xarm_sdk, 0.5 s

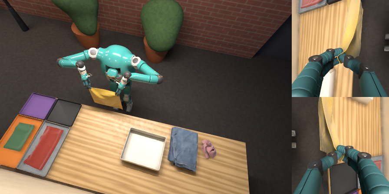R 401 -142 1141, 44 34 -83, 88 0 47, 0, tips 0 -4 146, 12 0 146, -12 6 147. L 403 142 1141, 44 -34 -83, -88 0 -47, 0, tips 0 4 145, 12 -3 147, -12 -5 147. Base. Camera 1102 514 2483, -48 -6 -87, -23 97 5
right.set_servo_cartesian([401.3, -141.9, 1141.1, 150.4, -17.5, 99.8])
right.set_gripper_position(0)
right.move_thumb(0.0, -3.6, 145.9)
right.move_index(11.5, 0.0, 145.7)
right.move_middle(-11.5, 5.6, 147.3)
left.set_servo_cartesian([402.6, 142.1, 1141.5, -150.6, -17.7, -99.5])
left.set_gripper_position(0)
left.move_thumb(0.0, 4.5, 145.3)
left.move_index(11.5, -2.5, 146.5)
left.move_middle(-11.5, -4.9, 147.5)
base.move(0.0, 0.0, 0.0)

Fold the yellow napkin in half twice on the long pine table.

right.set_servo_cartesian([405.0, -141.2, 1109.6, 149.5, -17.4, 100.0])
right.move_thumb(0.0, 23.4, 128.0)
right.move_index(11.5, -18.4, 134.7)
right.move_middle(-11.5, -17.6, 134.8)
left.set_servo_cartesian([404.5, 141.9, 1109.9, -149.1, -17.4, -100.0])
left.move_thumb(0.0, -21.5, 128.7)
left.move_index(11.5, 18.0, 134.7)
left.move_middle(-11.5, 18.1, 134.6)
base.move(0.1, 0.0, 0.0)
